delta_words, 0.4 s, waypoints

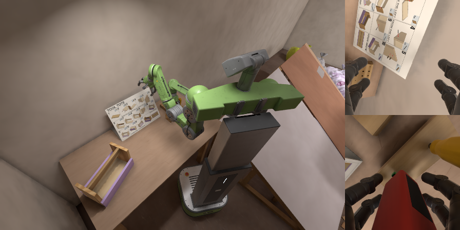R 38 1020 1026, 3 100 -3, 100 -2 2, 57, tips 19 -36 147, 18 36 146, -18 36 146, -18 -37 146. L -175 797 1010, -33 87 38, -79 -47 39, 106, tips 18 61 147, 18 -61 147, -18 -61 147, -18 61 147. Base. Camera 1158, 3 74 68, 100 -3 0

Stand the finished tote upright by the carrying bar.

R left 1 up 6 close 1t500500500i500500500m500500500r500500500 L right 0 open 1t500501500i500500500m500500500r500500500 B500500500
